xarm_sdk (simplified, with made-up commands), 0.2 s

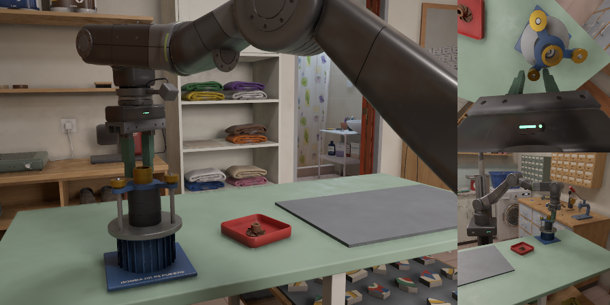R 552 529 175, 0 0 -100, -86 50 0, 38. Camera -165 350 318, 99 1 -16, 1 -100 -1
arm.set_servo_cartesian([552.4, 529.4, 175.3, -179.8, 0.0, -120.3])
arm.set_gripper_position(290)

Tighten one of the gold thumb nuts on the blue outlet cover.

arm.set_servo_cartesian([552.6, 529.5, 180.1, -179.8, 0.0, -120.3])
